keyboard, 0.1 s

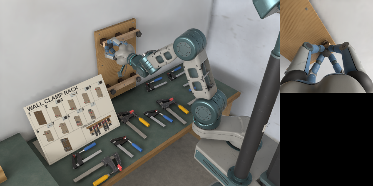R -142 705 1295, -66 0 76, -15 -98 -13, 24, tips 0 -21 157, 21 0 157, 0 22 157, -21 0 157. Base. Camera 1119, 0 61 79, 100 0 0

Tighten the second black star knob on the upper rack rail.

> d1 x15 thumb 0 3 -1 index -2 0 -1 middle 0 -1 -1 ring 2 0 -1
